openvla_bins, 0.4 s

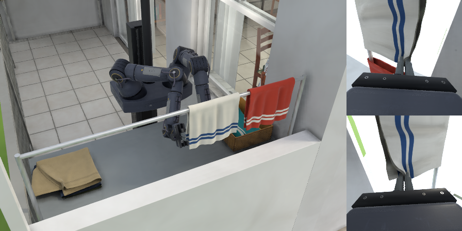R 70 101 1609, 37 7 -93, -22 -96 -17, 3. L 268 59 1685, 37 7 -93, 22 96 15, 3. Base. Camera 2143, 0 -80 -60

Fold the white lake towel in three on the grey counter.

128 128 128 128 128 128 3 128 128 128 128 128 128 1 128 128 128
